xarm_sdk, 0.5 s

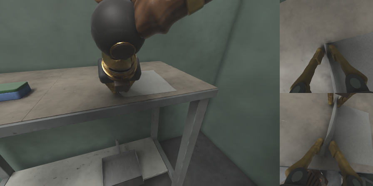R 424 247 872, 53 46 -71, 66 -75 0, 18. L 563 364 871, 32 28 -90, 66 -75 0, 18. Camera 169 43 1019, 78 42 -46, 47 -88 -1
right.set_servo_cartesian([424.5, 246.9, 871.7, 180.0, -44.7, 41.1])
right.set_gripper_position(156)
left.set_servo_cartesian([562.8, 364.0, 871.4, 179.7, -25.3, 41.5])
left.set_gripper_position(149)

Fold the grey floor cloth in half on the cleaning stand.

right.set_servo_cartesian([415.3, 254.0, 870.9, 182.3, -44.6, 39.4])
right.set_gripper_position(292)
left.set_servo_cartesian([555.0, 370.8, 872.1, 182.1, -25.1, 40.6])
left.set_gripper_position(285)
